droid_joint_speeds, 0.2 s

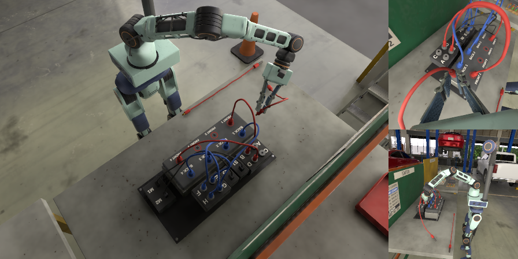R joints -20 61 41 67 112 -93 -74, 569 247 244, 23 -60 -77, -67 -67 32, 16. Torso joints 453. Base. Camera 881 -370 1161, -39 31 -87, 63 78 -1

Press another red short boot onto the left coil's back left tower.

[-0.03, 0.18, -0.14, -0.42, -0.09, 0.08, 0.32, 0.95, 0.000, 0.000, 0.000, 0.00]
